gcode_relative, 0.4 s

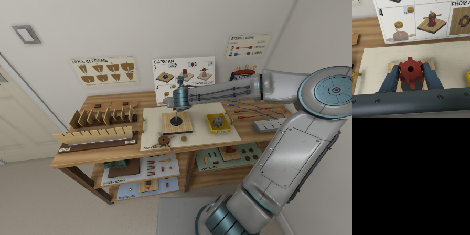R 556 139 169, 73 8 -68, 12 -99 1, 45. Camera 5 149 614, 71 -1 -71, -1 -100 0

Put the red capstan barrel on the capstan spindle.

G91 G1 X-2.0 Y3.5 Z-20.6 A0.0 B0.0 C0.0 S29.9
